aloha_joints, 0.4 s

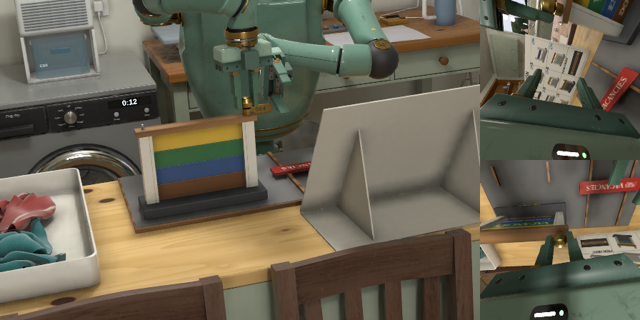R joints 111 6 -102 51 -109 111 168, 602 -72 1082, 0 0 -100, -33 94 0, 26. L joints 73 11 -86 117 59 -154 63, 505 21 1057, 94 16 -31, -31 -5 -95, 69. Torso joints 328. Camera 2184 -195 1550, -93 6 -35, 9 99 -7
[1.276, 0.188, -1.496, 2.049, 1.034, -2.693, 1.092, 0.63, 1.944, 0.109, -1.785, 0.883, -1.894, 1.932, 2.929, 0.23, 0.328]

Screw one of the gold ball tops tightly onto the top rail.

[1.276, 0.188, -1.496, 2.050, 1.034, -2.693, 1.092, 0.63, 1.945, 0.109, -1.785, 0.883, -1.894, 1.933, 2.928, 0.37, 0.328]
